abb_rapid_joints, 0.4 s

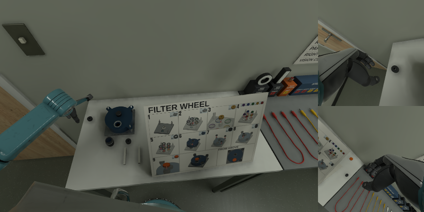R joints 40 57 5 99 71 -98 -11, 468 -438 343, 0 0 -100, 92 39 0, 34, tips 15 22 125, 24 72 125, 6 71 125. L joints 6 48 -13 110 10 -94 85, 403 455 75, -1 0 -100, -43 -90 0, 36, tips 15 -21 124, 24 -72 125, 6 -72 125. Torso joints 370. Base. Head 10 52. Camera 122 14 619, 60 11 -79, 18 -98 0
T_ROB_R: MoveAbsJ [39.9,56.7,5.1,99.5,71.2,-98.2,-11.1], vmax, fine, tool0;
T_ROB_R: g_MoveTo 34.5;
T_ROB_R: Set_thumb [15.2,22.0,124.6];
T_ROB_R: Set_index [24.2,71.7,125.5];
T_ROB_R: Set_middle [6.1,71.2,125.2];
T_ROB_L: MoveAbsJ [6.1,47.7,-13.2,110.2,9.8,-93.9,85.0], vmax, fine, tool0;
T_ROB_L: g_MoveTo 35.9;
T_ROB_L: Set_thumb [15.1,-21.3,124.1];
T_ROB_L: Set_index [23.8,-72.0,125.2];
T_ROB_L: Set_middle [6.3,-72.4,125.3];
Set_torso [370.4];
Set_base [0.0,0.0,0.0];
Set_head [10.3,52.1];

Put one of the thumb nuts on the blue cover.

T_ROB_R: MoveAbsJ [39.7,56.7,5.2,99.5,71.2,-98.2,-11.1], vmax, fine, tool0;
T_ROB_R: Set_thumb [15.4,22.1,124.3];
T_ROB_R: Set_index [23.8,71.6,125.2];
T_ROB_R: Set_middle [6.2,71.0,125.2];
T_ROB_L: MoveAbsJ [13.8,43.1,-20.0,102.9,7.4,-87.6,78.6], vmax, fine, tool0;
T_ROB_L: g_MoveTo 36.0;
T_ROB_L: Set_thumb [15.3,-21.1,124.1];
T_ROB_L: Set_index [23.8,-72.1,125.1];
T_ROB_L: Set_middle [6.2,-72.0,125.4];
